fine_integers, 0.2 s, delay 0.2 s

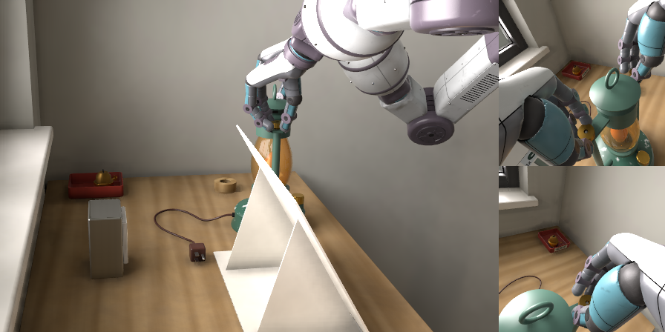R 602 -363 262, 22 18 -96, 65 -76 0, 16, tips 20 41 152, 33 74 153, 9 82 155. L 610 -204 258, -15 -23 -96, -83 56 0, 13, tips 22 -41 153, 35 -79 155, 8 -69 151. Base. Camera 823 1136 598, -11 -95 -30, -99 11 3
60222,-36278,26163,-28263,-10536,-4165,1615,1969,4118,15244,3282,7386,15325,933,8161,15473,60958,-20435,25829,13537,-25579,1917,1260,2182,-4126,15294,3490,-7949,15523,837,-6902,15054,0,0,0

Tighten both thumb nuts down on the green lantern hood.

60228,-36296,25921,-27814,-11567,-3919,1751,1974,4013,15256,3282,7467,15327,926,8256,15478,60911,-20416,25730,14038,-25298,2009,1418,2185,-4019,15296,3488,-8057,15520,836,-7001,15105,18,-4,-3
